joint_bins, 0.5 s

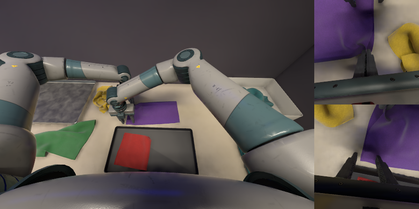R joints 84 -15 -116 86 -95 67 -82, 442 199 16, 0 -2 -100, 9 -100 2, 55. L joints 83 36 -110 101 79 -67 -106, 579 192 29, 0 0 -100, -10 100 0, 2. Torso joints 763. Base. Camera 128 5 676, 56 2 -83, 3 -100 0

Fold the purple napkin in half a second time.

126 127 127 125 128 127 127 115 128 128 128 128 128 128 127 5 128 128 128 128
